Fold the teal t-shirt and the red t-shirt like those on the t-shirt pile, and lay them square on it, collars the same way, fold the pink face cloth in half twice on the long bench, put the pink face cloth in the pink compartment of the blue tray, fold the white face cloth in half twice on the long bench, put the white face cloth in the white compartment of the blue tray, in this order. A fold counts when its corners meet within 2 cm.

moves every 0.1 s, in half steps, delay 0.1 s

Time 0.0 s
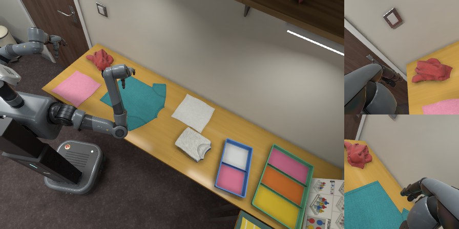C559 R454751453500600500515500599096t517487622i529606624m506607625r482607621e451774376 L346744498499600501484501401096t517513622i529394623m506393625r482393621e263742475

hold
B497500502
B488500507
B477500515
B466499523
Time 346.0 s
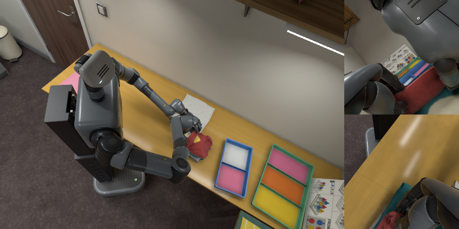C559 R555798369552577462438564545004t515536624i524556625m506557625r487550620e529707301 L574798392543585469432553551005t516459621i525438626m506437626r487447621e461752462

R491496505505500507500t501500500i500501500m500501500r499507500 L491498505503500503500t501499500i499506498m500505497r499494500
R491494505505500509500t501494499i501506499m500505499r499509500 L491496505503500503500t500512501i500496499m500496498r499489500
R491494505507500508500t501498499i500503499m500501499r500502500 L489492506503500503500t500507502i500500499m500500499r499493500
R491494505508500510500t501492499i501508499m500507499r499506500 L489494506504500505500t500510501i501494500m500494500r499491500
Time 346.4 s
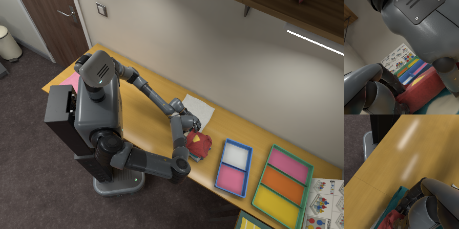C559 R553797370548580465435560547011t516533624i525560625m506561625r486561621e529707300 L572798393542586471431551552012t516466623i525438625m506438625r486441621e460751464

R491492505509500512500t500489500i501510500m500510500r499510500 L489492506505500507500t501514500i501489500m500490500r499490500
R491492505509500514500t500488501i501511501m500512501r499511500e500492489 L489492506505500509500t501515499i501487500m500489500r499490500
R491494505512500515500r499508500 L489492506509500512500t500507500i501493500r499492500e516476526
R493494505512500515500m500504500 L492494507509502512500t500501500e520470525
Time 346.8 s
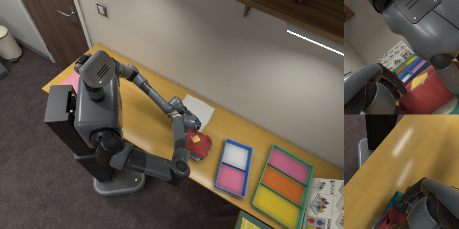C559 R550796372541586470430551551033t517522623i526571624m506571624r485571621e529707298 L569796394538589474429546553038t517481624i526427625m506427625r485429621e460749467

R497494503509500514500t500499500 L496494506508500510500t500498500e517474517
L496498501t500498500
R498500501 L498498501
hold
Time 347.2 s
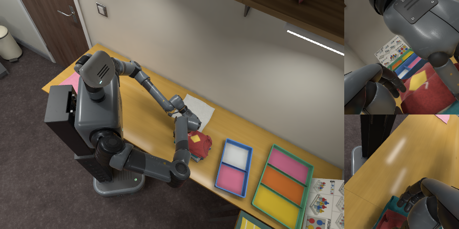C559 R549795373533591476426541554040t517519624i526575625m506575625r485575621e528707296 L568796396531592479426538555041t517482624i526425625m506425625r485425621e463744471

R498500501
hold
R500498500503500501500 L500498500501500502500
R504494499507500508500 L504494499505500509500
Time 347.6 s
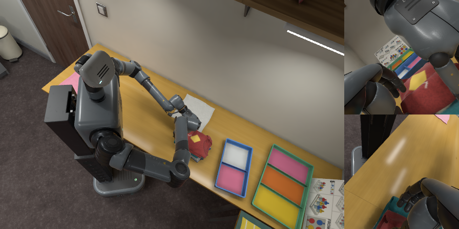C559 R549795373533591476426541554040t517519624i526575625m506575625r485575621e528707296 L568796396531592478426538555040t517482624i526425625m506425625r485425621e463744471

R505490496513500517500 L507490495513500517500
R509488495517500524500 L509486495517500524500
R511486494519500527500t500499500i500501500m500501500r500501500 L507486495520502527500t500501500i500499500m500499500r500499500
R509486495519500527500 L506486493520502525500
